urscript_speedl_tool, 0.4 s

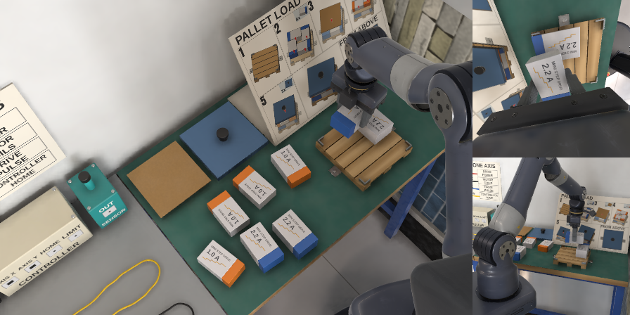R 193 1004 666, 0 100 0, 71 0 -70, 54. Camera 1108, -6 87 49, 100 7 0

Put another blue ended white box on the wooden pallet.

speedl(in_tool([-0.063, 0.005, 0.006, 0.00, -0.01, 0.23]), a=5)
rq_move(154)
